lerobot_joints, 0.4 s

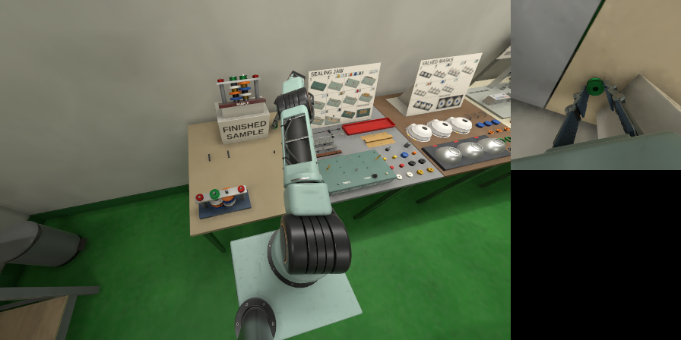R joints 12 79 -24 36 42 66 -84, 730 -173 25, 16 20 -97, -77 64 0, 36. Torso joints 383. Base. Camera -11 119 707, 54 -13 -83, -23 -97 0
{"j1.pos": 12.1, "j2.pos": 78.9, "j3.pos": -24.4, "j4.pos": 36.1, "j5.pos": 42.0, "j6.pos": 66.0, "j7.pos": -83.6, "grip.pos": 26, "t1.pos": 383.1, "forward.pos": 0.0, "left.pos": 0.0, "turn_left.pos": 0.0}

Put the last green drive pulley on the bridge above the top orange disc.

{"j1.pos": 7.9, "j2.pos": 68.4, "j3.pos": -27.6, "j4.pos": 51.8, "j5.pos": 44.5, "j6.pos": 64.1, "j7.pos": -89.6, "grip.pos": 19, "t1.pos": 383.8, "forward.pos": 0.0, "left.pos": 0.0, "turn_left.pos": 0.0}
